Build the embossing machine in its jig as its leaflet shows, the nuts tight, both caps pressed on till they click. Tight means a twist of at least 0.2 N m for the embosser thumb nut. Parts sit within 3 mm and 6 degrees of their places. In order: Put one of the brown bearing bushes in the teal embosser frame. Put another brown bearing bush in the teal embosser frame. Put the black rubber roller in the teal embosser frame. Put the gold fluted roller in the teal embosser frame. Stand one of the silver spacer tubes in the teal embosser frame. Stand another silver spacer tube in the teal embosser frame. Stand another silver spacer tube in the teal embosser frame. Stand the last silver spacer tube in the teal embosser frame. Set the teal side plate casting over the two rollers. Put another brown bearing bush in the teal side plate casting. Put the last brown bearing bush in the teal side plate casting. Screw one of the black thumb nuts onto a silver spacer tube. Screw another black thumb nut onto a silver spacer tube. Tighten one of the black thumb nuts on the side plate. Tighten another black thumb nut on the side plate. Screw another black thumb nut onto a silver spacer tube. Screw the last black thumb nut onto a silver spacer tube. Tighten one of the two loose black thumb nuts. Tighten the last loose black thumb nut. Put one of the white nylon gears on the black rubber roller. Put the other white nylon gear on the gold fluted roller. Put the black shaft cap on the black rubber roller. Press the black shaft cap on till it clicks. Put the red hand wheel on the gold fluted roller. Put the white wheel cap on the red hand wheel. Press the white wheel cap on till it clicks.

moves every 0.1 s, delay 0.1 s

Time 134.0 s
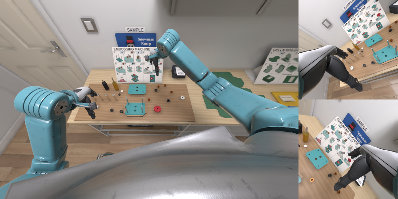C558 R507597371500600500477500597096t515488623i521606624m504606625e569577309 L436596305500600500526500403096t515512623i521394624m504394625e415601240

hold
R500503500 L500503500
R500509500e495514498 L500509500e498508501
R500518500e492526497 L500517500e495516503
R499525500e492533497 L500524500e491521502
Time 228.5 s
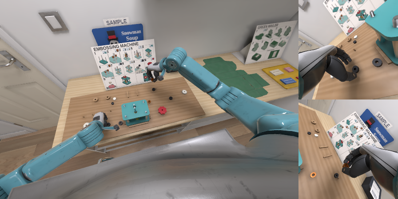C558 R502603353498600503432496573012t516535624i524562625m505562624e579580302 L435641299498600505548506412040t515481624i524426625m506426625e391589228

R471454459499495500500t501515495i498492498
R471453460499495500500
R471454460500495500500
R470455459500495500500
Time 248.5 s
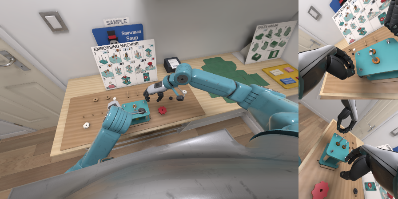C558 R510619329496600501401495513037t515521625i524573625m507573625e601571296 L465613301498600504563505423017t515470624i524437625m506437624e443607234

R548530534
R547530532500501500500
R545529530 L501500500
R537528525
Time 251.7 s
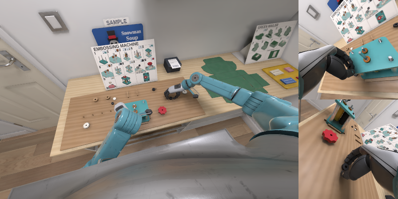C558 R538646349495600501401495514027t515525624i524567625m506568625e601575292 L468619301497600505564505423017t515470624i524437625m506437625e442607232

R499501500t500504500i500496500m500496500
hold
R499499500t500503499
R494489497500494500500t501516495i499493497m500493497
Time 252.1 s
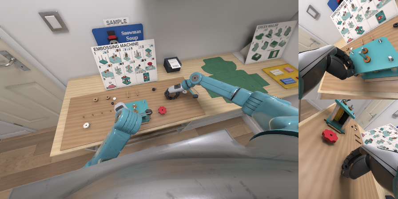C558 R538646349495600501401495514021t515527624i524564626m506564625e601576292 L468619301497600505564505423017t515470624i524437625m506437625e442607232

R487477493500485501500t503526491i498488496m499488495
R476470489500472501500e488491519
R467469484500460500500t503523492i498488496m499488495
R465471484500453500500t502521493i498488496m500489495
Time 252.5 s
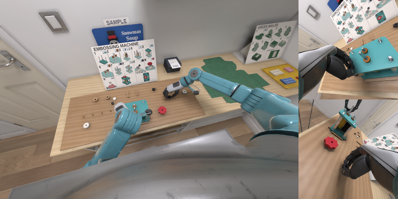C558 R531637345495600500401495486017t515531624i524563625m506563625e596573299 L468619301497600505564505423017t515470624i524437625m506437625e442607232

R467474484499451500500t502518494i499489497m500490496 Lt503486496i498510497m500505498
R469476485499451500500t502516494i499491497m500491496
R469478485500452499500t502515495m500492497
R469478486500452499500t502514496i498493498m500493497
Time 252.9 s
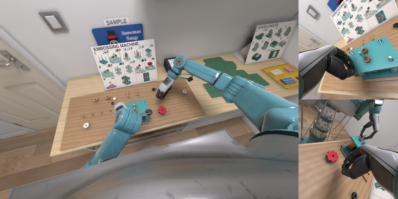C558 R518626338496600497432495426017t515530624i524562625m506563625e577570310 L468619301497600505564505423017t515470624i524437625m506437624e442607232

R468478485500451499500t502513496
R467478485500451500500m500494498e441476518
R465478483499452500500t501513497e442467516
R462479483500455499500i499493498e441462511
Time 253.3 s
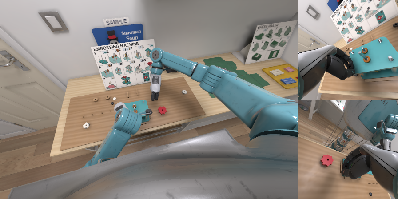C558 R505618332499600495495495400018t515530624i524563625m506563625e554561318 L468619301497600505564505423017t515470624i524437625m506437624e442607232

R461483482500459499500e441465503
R470494486500471500500e454475497
R483505491500484500500e471491495
R493508497500493500500t501511497i499494498m500494498
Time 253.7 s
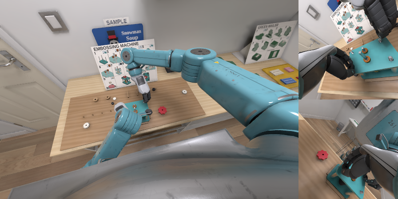C558 R491613325502600495544495410018t515530624i524562625m506563625e535551318 L468619302497600505564505423017t516470624i524437625m506437624e443607232

hold
Ri499495498
Rt502510497m500495498
hold
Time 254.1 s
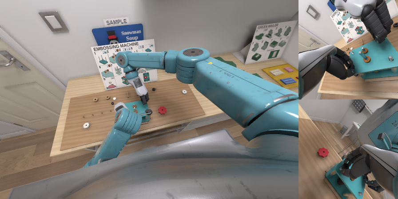C558 R490614325503600495548495412018t515530624i524562625m507563625e533551317 L468619301497600505564505423017t516470624i524437625m506437624e442607232

Rt502511497m500494498
Rt501513497i498494499
Rt501514496i498493498m499493497
hold
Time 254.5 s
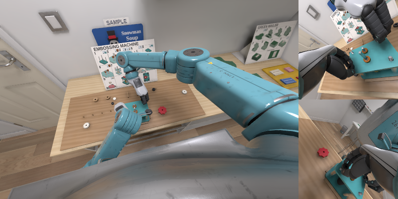C558 R490614325502600495547495412018t515530624i524563625m507563625e534551317 L468619301497600505564505423017t516470624i524437625m506437624e442607232

R501501500t501512496i499494498
R501504501
R501505501
R500505500
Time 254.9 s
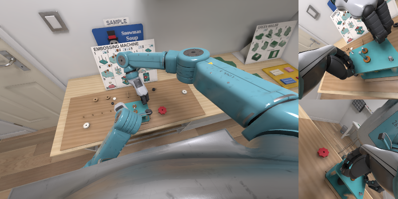C558 R490615325502600495547495412018t515530624i524562625m506563625e533552317 L468619301497600505564505423017t516470624i524437625m506437624e442607232

R500505500t502515496i499492498
R500505500 Lt501486496
R500504500
R500503500
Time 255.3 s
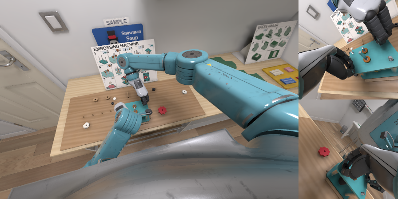C558 R490617325502600495547495412017t515530624i524562625m506563625e533553316 L468619301497600505564505423017t516470624i524437625m506437624e442607232

R500502500t501513496
Rt501512497i498493498
Ri498494498m500494498
Rt501511497
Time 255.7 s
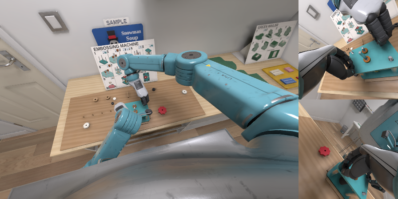C558 R490618325502600495547495412018t515529624i523562625m506563625e533553316 L468619301497600505564505423017t515470624i524437625m506437624e442607232

R500500500m501495498
R500500500500501500500 L500500500500501500500
R501500500500516500500i499495498 L500500500500516500500
R501501499500538500500t501511497 L499500500500539500500e456499493
R501501499500554500500e550507510 L499500500500553500500
R501501500500558501500t502513497i499495499m499494498 L499500500500558500500
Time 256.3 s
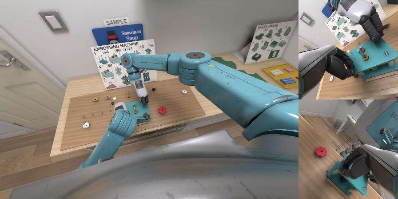C558 R490618325501600496515495401018t514529624i523562625m507563625e544555319 L468619301499600505533505406017t516470624i524437625m506438624e428606230

R501500500500559501500t503514496i499494499 L500500500500558500500
R501500500499559501500i499494498e565506496 L500500500500558499500e434470511
R501501499499559501500 L500501500500558499500
R502501499500558500500t503512497i499494498 L499501500500558499500
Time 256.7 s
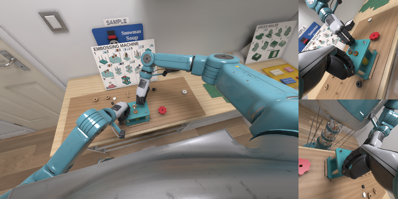C558 R491618325497600497437496422018t514530624i524562625m506563625e570557318 L467619302502600504453505412017t515470624i524438625m506437624e402595234

R502501499500553501500e546494490 L499500501499553499500e471471528
R501501500499546501500 L499500501499545499500
R501501499499541501500 L500500501499540499500
R501501498500539501500e519512488 L500500501500539500500t501487496m500503499
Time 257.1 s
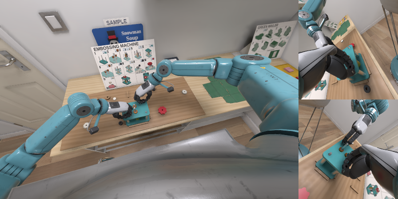C558 R491618326496600499402496483018t515530624i524563625m506563625e584554315 L467619302505600502407505464017t516470624i524438625m506437624e394586246

R500501498500540501500e515534480 L500500500500541500500
R500501498500542501500e506548474 L501500500500542500500
R500502498500548500500t503510497e495552472 L501501500500547500500
R500501499501555500500 L501501501500554500500
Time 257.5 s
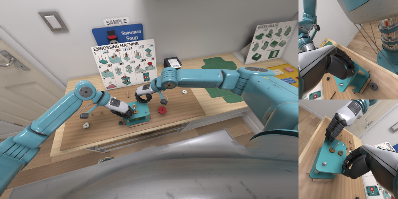C558 R491618325496600502408496539017t514530624i524563625m506563625e587571306 L467619302505600498402505521017t516470624i524438625m506437624e399581259

R500501500501559500500 L501500501500558500500
R500501500501557500500 L501500500500556501500e534479542
R500500499501539500500t502512497 L501500500500537501500
Ri498493498 L500500500500516501500t500486496m500504499
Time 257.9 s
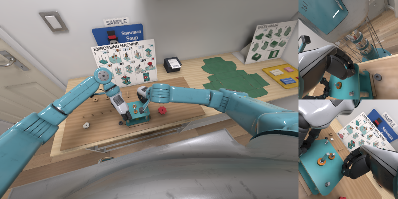C558 R491618325498600504462495592018t515530624i524563625m506563625e573585300 L467619302503600495445506583017t516470624i524438625m506437624e411574275

hold
hold
R501501500500500500500t501511497i499493498 Lt500487496e499496502
Rt501505499i500497499m500497499 Lt500494499i499504499m500502499
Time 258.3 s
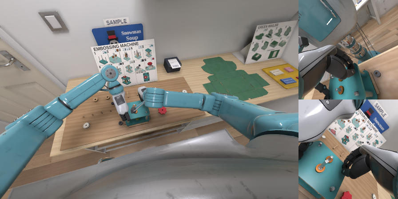C558 R491618325499600505468495595018t515530624i523563625m506563625e572585300 L467619302502600495451505587017t516470624i524438625m506437625e412573275

R500500500500496500500t500499500i500501500m500501500 L500500500500495500500t501500500i500499500m500499500e493494501
R500499500500477500500 L500498500500476500500t500501500e478498490
R500497500500455500500t500498500i499501500m500502500 L500496499500456500500t500501500i500498500m500498500
R501496500500444500500t500498500i500502500m500502500 L500495499500445500500t500502500i500498500m500498500
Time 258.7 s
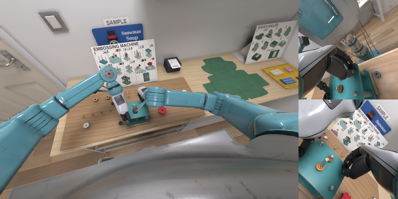C558 R491618325498600504449495586021t516529624i524565625m506564625e580580302 L467618302503600496433505574021t515472624i524436626m506436625e404572271

R500495499499443500500t500497500i500503500m500503500 L500496499500443499500t500503500i500497500m500497500e465514456
R500496500499447501500t500496500i500505500m500506500e516457520 L500498499500447499500t500504500i500495500m500495500
R500496501499452501500e504462520 L499499499500452499500t500503500
R500497503500455501500i500502500 L500499500500455499500i500497500
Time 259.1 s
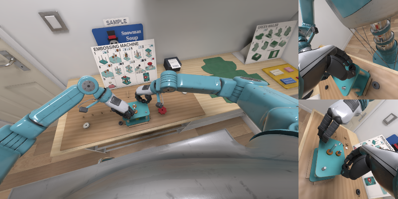C558 R491617325496600501403496526029t516525624i523569626m506569625e588565309 L467617302505600499400505506029t515475624i524432625m506432625e391577255

R499498503500456501500m501500500 L500499500500455499500
R499499502499455501500 L500499499500455500500
R499499501499451500500 L500500499500452500500e507522474
R499499500500446500500 L501501500501447500500
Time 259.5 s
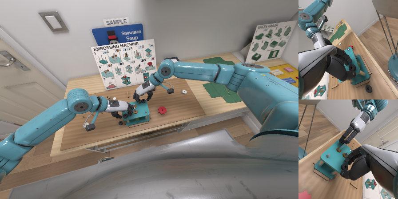C558 R491617326496600498407496463031t516524624i523570626m507571625e578561315 L467617302504600502416505445031t515476624i524430626m506430625e390582244

R499500500500442501500 L501501500501443500500
R499501500500441500500 L501501501501441500500
R499502500500441499500e435487507 L501501501500441500500
R499502500500442499500 L500502500500441500500
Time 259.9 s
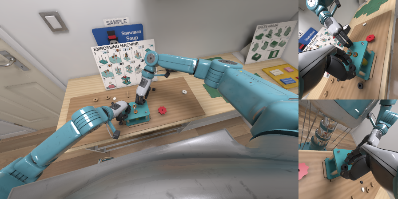C558 R491617325497600495463495407031t516524624i523570626m507571625e555559319 L468617302502600505481506402031t515476624i524430626m506430625e407598238

R499503500500444499500 L500504499500444501500
R499504499501447499500e450490492 L502505499500447501500e570517500
R500503500501460499500 L502504499499460501500e565512492
R501502500501479499500 L501503498499479501500e540506491
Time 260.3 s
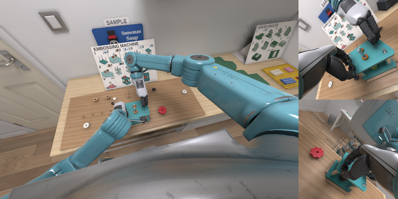C558 R490618325501600494538494408031t516524624i523570626m507571625e535555316 L468618302499600506555506417031t515476624i524430626m506430625e434606237

hold
L500501500
hold
Rt500502501i500497500m500497500 Lt500498501i500503500m500502501
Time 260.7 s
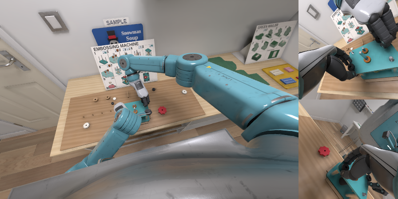C558 R491619325502600495547495412031t516524624i523570626m507571625e534555316 L468619302498600505564506423031t515476624i524430626m506430625e438606236

Rt500504501i500494500m500495500 Lt500496501i500506500m500504501
Rm500495500 Lt500495500m500505500
R500500500500501500500t499506500i500495500m500495500 Lt500494500i500505500m500506500
R500500500t500508498i500497499m499497499 L500500500500501500500t500495499i499502499m500503499
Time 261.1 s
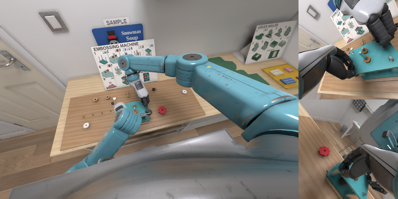C558 R491619325502600495547495412024t516527625i524565626m507566625e534555316 L468619302497600505564505423023t515473625i524435626m506434626e438606236

R500500500500501500500t501516495i499494498m499494497 Lt501487497i499505499m500505498
R500500500500505500500t501517494i499494498 L500501499500505500500t502480493i498509497m500507496
R500500499500524500500t501511497i500497499m500497499 L500500500500524501500t502482494
R501500499500544500500t501514495i499495498m500496498 L499500500500545501500m500507498
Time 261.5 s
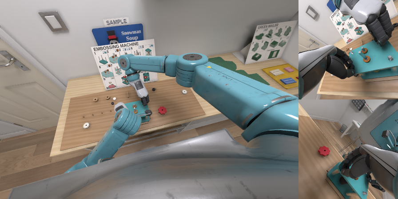C558 R490619325502600495541495409018t515530624i523562625m506563624e536556317 L468619301498600505558505419017t515469624i523437625m506437624e433606235

R501500499500556500500t502516495i499494498m500495498e553510507 L499500500500556500500t501484495e434487493
R501500499499559500500 L499500500500559499500m500506498
R500500499499560500500t502519494i499492498m500492497 L499500500500559499500i499508498
R500500499499560501500t502520494e565507494 L499500500500559500500t500485496
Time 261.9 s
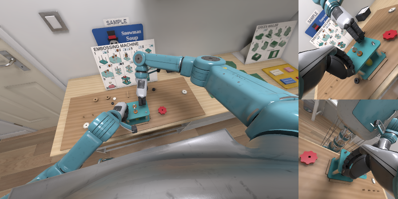C558 R491619325499600496466496406018t515530624i524562625m506563624e559560318 L467619301501600505484505401017t516470624i523437625m506438625e407598234

R501500499500560501500 L500500500499559500500m500505498
R501500499500558501500t503519494 L499500500499558499500t500486496i499507498
R501500500500552501500t503517495 L499500500499553498500t500487496
R501500499499547501500t503516495 L499500501500547498500t501488496i500506498m500505498
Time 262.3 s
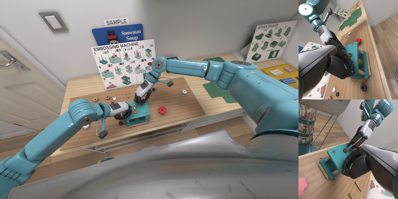C558 R491619325497600499407496462017t515531624i524562625m506563624e581560314 L467619302504600503417505445017t515469624i523437625m506437625e391584244

R500500498499544501500t502514496i498493498m500494498e522513485 L500500501500544499500t501489497m500504498
R500500498500545501500e514534476 L500500500500545500500t501490497i499506498
R500500499500546500500t503513496e503550469 L500500500500547500500t500488497m500505498e520493535
R500501500500551500500i499494498 L500500500500551500500t500487496i498507498
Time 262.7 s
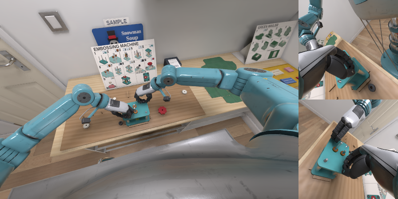C558 R491619325495600501403495525017t514531624i523562625m506564625e587571305 L467619302505600499400505506017t515469624i524437625m506437624e394579257

R500501500501557500500t504512497 L501500500500555500500t501486496m500506498
R500500500501560500500 L501500500500558501500
R500500500501558500500 L501500500500557501500
R500500500501541499500 L501500500500540500500e526485527
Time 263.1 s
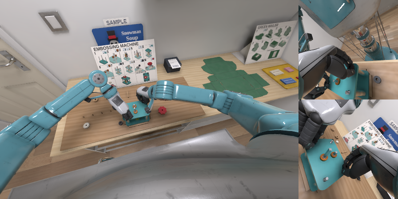C558 R491619325497600504449495586018t515530624i524563625m507564625e575588296 L467619302503600496434505575017t515470624i524437625m506437624e409574274

R501500500500519499500 L500500499500518500500
R501500500500505499500
hold
Rt501512497m500496499
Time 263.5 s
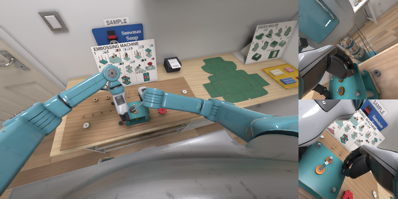C558 R491619325498600505473495596018t516530624i524563625m507563625e570590295 L467619302502600495455506589017t515470624i524437625m506437625e412571277

Rt500507498i499496499m500497499 Lt500492498i500504499m500503499
Rt500501500i500499500m500499500 Lt500499500i500501500m500501500e498497501
R500499500500491499500t500499500i500501500m500501500 L501500499500490501500t500501500i500499500m500499500e490494498
R501498500500469499500t500498500i500501500m500502500 L500498499500468501500t500501500i500498500m500498500
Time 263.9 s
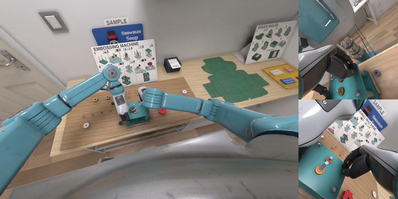C558 R491619325499600505469495595020t516529625i524564625m507564625e571590295 L467619302502600495451505587020t515472625i524437625m506437625e410570277

R501496500500450500500t500498500i500502500m500502500 L500496500500450500500t500501500i500497500m500497500
R501496500500442501500t500498500i500502500m500503500 L499496499500442499500t501501500i500497500m500497500
R500496500499442501500t499496500i500505500m500504500 L499496499501442499500t501504499i500495500m500496500
R500497501499446501500m500504500 L499497500501445499500m500496500
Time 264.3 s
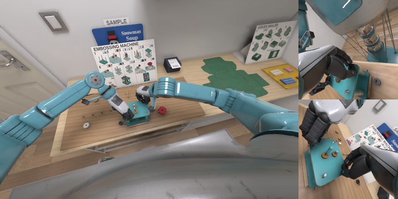C558 R491618325497600503412496548026t516526624i524567625m507568625e586577302 L467618302504600498405505531026t515474624i524433625m506433625e395574263

R500497502499450501500t499497500 L500498500500449499500t500503500
R501498502499451501500 L500499500500450499500
R500498501499451501500 L500500499500451500500i500499500
R499498500499448501500 L501500499501449500500e501520472
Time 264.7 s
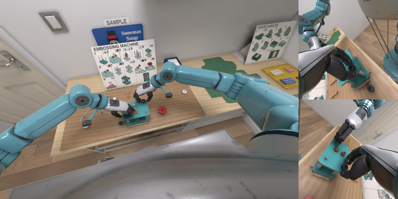C558 R491617326496600500402496480032t515524624i524570625m507570625e583567310 L467618302504600501408504460032t515477624i524430625m506430625e387577249

R498499500500445500500 L501500499501446500500
R499500501500442500500 L501499500501442499500
R499501501500441500500 L501500501501441499500
R499502500499441500500 L501501501501440500500
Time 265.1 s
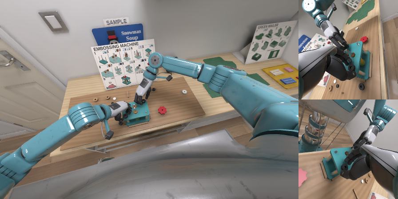C558 R491617325496600496447495415032t515524624i524570625m507570625e563565316 L467618301503600504464505407032t515477624i524430625m506430625e397590241

R499503500500441499500 L500502500501440501500
R499503499501444499500e441482501 L500503499500443501500
R499503499501449499500e450480498 L501503499500450501500
R499503500501455498500e458480497 L502503500500456501500e572518490
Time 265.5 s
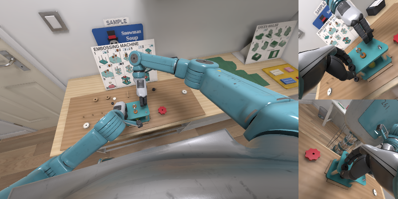C558 R490618325500600495523495403032t515524624i524570625m507570625e540558317 L467619302500600506541505409032t515477624i524430625m506430625e422602241

R500502501501470499500 L501503500500470501500e561515482
R501500501501487499500 L501503498499486501500
hold
R499501500 L500501500
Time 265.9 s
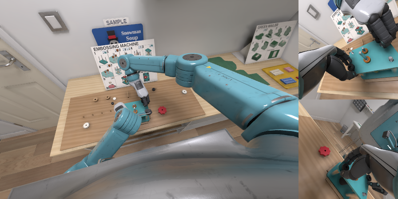C558 R491618325502600496548495412032t515524624i524570625m507570625e533555316 L468619302497600505564506424032t515477624i524430625m506430625e437606236

hold
hold
Rt500503500i500498500m500499500 Lt500498500i500501500m500501500
Rt500506500i500495500m500495500 L500500500499501500500t500495500i500505500m500504500
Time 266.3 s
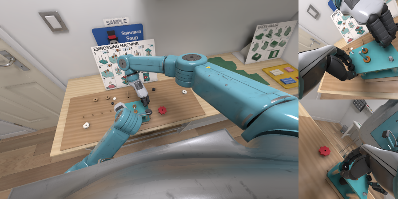C558 R490619325502600496547495412031t515524625i524570625m507570625e533555316 L468619302497600505564506423031t515477624i524430625m506430625e437606236

R500500500500501500500i500495500 Lt500495500
Rt500505500i500494500m500495500 L500500500500501500500t500495500i500505500m500504500
Rt500503499i500498499m500499499 Lt500496500i500504500m500504500
R500500500500504500500t501512496i499495498m500496498 L500500500500505500500t500497499i500501500m500501500
